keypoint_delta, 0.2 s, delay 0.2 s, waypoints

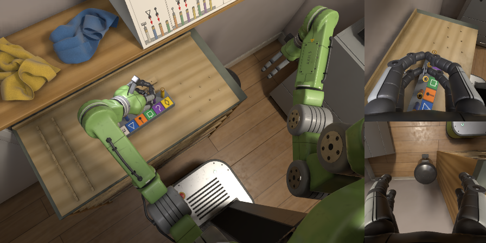R 468 819 483, 0 100 0, -83 0 -56, 126, tips 18 -74 147, 18 74 147, -18 74 147, -18 -74 147. L -60 733 310, 41 69 60, 82 2 -58, 0, tips 18 4 146, 18 -7 146, -18 -12 146, -18 11 146. Base. Camera 894, 8 96 27, 100 -8 0

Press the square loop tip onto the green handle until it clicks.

R499500501500501500500501499 L500499501501503496501504496t500492496i500512495m500513495r500487495 B500500500
